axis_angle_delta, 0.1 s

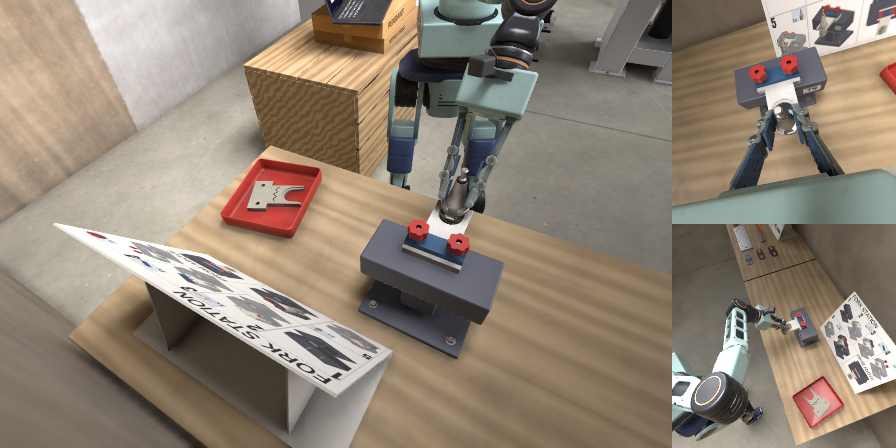R 582 -53 177, 57 -24 -79, -38 -92 0, 29. Camera 1001 -170 579, -63 -13 -76, -13 99 -7

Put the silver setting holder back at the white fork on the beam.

position: 0.2 -0.1 0.1; rotation: -0.10 -0.99 0.13 0.1; gripper: 1.9
